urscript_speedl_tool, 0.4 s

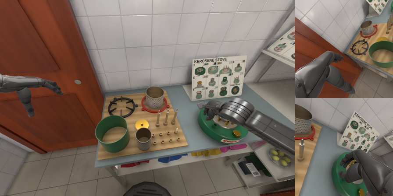R 311 485 349, 2 100 6, 27 -6 96, 16, tips 15 32 124, 24 62 126, 7 62 125, -10 40 66, -22 39 59. L -385 318 295, 0 100 1, -34 1 -94, 96, tips 15 12 123, 21 -106 124, 4 -106 125, -13 -107 122, -28 -104 102. Base. Head 5 45. Camera 632, 0 71 71, 100 0 0

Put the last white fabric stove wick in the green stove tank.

speedl(in_tool([0.219, -0.091, 0.048, 0.09, 0.03, -0.83]), a=5) # right
rq_move(213) # right
set_thumb([0.000, 0.000, 0.000]) # right
set_index([0.000, 0.000, 0.000]) # right
set_middle([0.000, 0.000, 0.000]) # right
set_ring([0.000, 0.000, 0.000]) # right
set_little([0.000, 0.000, 0.000]) # right
speedl(in_tool([-0.001, 0.000, 0.000, 0.00, 0.00, 0.00]), a=5) # left
rq_move(0) # left
set_thumb([0.000, 0.000, 0.000]) # left
set_index([0.000, 0.000, 0.000]) # left
set_middle([0.000, 0.000, 0.000]) # left
set_ring([0.000, 0.000, 0.000]) # left
set_little([0.000, 0.000, 0.000]) # left
set_base([0.000, 0.000, 0.000])
set_head([0.00, 0.00])
